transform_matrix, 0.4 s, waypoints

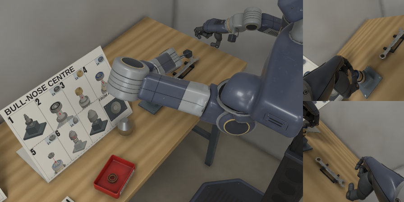R 428 -238 152, 27 -2 -96, 95 18 27, 28, tips 16 17 107, 16 77 107, 6 43 74, -10 40 66, -21 39 60. L 476 55 113, 0 0 -100, -95 31 0, 5, tips 18 -33 107, 18 -60 109, 7 -45 63, -10 -43 56, -22 -41 51. Base. Camera -100 815 1077, 41 -53 -75, -79 -61 0
right matrix: -0.164 0.947 0.275 0.428 0.984 0.176 -0.019 -0.238 -0.067 0.267 -0.961 0.152; gripper: 0.028; thumb: 0.016 0.017 0.107; index: 0.016 0.077 0.107; middle: 0.006 0.043 0.074; ring: -0.010 0.040 0.066; little: -0.021 0.039 0.060
left matrix: -0.311 -0.951 -0.002 0.476 -0.951 0.311 0.004 0.055 -0.003 0.003 -1.000 0.113; gripper: 0.005; thumb: 0.018 -0.033 0.107; index: 0.018 -0.060 0.109; middle: 0.007 -0.045 0.063; ring: -0.010 -0.043 0.056; little: -0.022 -0.041 0.051
base: 0.000 0.000 0.000

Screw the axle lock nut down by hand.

right matrix: -0.170 0.945 0.279 0.427 0.983 0.182 -0.018 -0.239 -0.067 0.271 -0.960 0.152; thumb: 0.016 0.018 0.107; little: -0.021 0.039 0.059
left matrix: -0.735 -0.678 -0.006 0.475 -0.678 0.735 0.005 0.053 0.001 0.008 -1.000 0.112; gripper: 0.000; thumb: 0.021 -0.055 0.093; index: 0.023 -0.036 0.091; middle: 0.007 -0.044 0.063; little: -0.021 -0.041 0.051
base: 0.001 0.000 0.000
